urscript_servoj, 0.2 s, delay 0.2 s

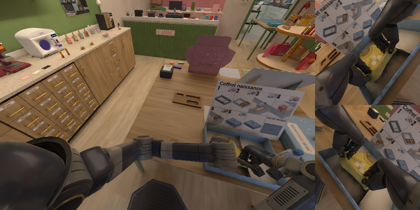R joints 70 13 -25 113 42 -109 -43, 350 -341 63, -9 10 -99, 93 35 -5, 0, tips 18 36 125, 22 53 126, 2 49 126, -13 47 122, -28 49 110. L joints -30 44 -52 83 8 -87 62, 350 -235 62, -9 -10 -99, -92 39 4, 2, tips 9 -34 124, 21 -49 125, 4 -53 128, -13 -47 122, -28 -49 110. Torso joints 579. Base. Head 14 48. Camera 109 18 620, 65 17 -74, 25 -97 0
servoj([1.2248, 0.2316, -0.4393, 1.9791, 0.7358, -1.9070, -0.7520]) # right
rq_move(255) # right
set_thumb([0.018, 0.036, 0.125]) # right
set_index([0.022, 0.053, 0.126]) # right
set_middle([0.002, 0.049, 0.126]) # right
set_ring([-0.013, 0.047, 0.122]) # right
set_little([-0.028, 0.049, 0.110]) # right
servoj([-0.5290, 0.7721, -0.9100, 1.4410, 0.1387, -1.5189, 1.0783]) # left
rq_move(249) # left
set_thumb([0.009, -0.034, 0.124]) # left
set_index([0.021, -0.049, 0.125]) # left
set_middle([0.004, -0.053, 0.128]) # left
set_ring([-0.013, -0.047, 0.122]) # left
set_little([-0.028, -0.049, 0.110]) # left
set_torso([0.579])
set_base([0.000, 0.000, 0.0000])
set_head([0.2507, 0.8304])

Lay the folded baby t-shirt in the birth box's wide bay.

servoj([1.2275, 0.2170, -0.4486, 1.9859, 0.6900, -1.9224, -0.7648]) # right
set_thumb([0.020, 0.075, 0.106]) # right
set_index([0.018, 0.027, 0.114]) # right
set_middle([0.005, 0.039, 0.120]) # right
set_little([-0.028, 0.049, 0.109]) # right
servoj([-0.5435, 0.7739, -0.8970, 1.4245, 0.1689, -1.5391, 1.0759]) # left
rq_move(255) # left
set_thumb([0.020, -0.071, 0.106]) # left
set_index([0.018, -0.028, 0.115]) # left
set_middle([0.005, -0.036, 0.119]) # left
set_base([0.000, 0.000, -0.0001])
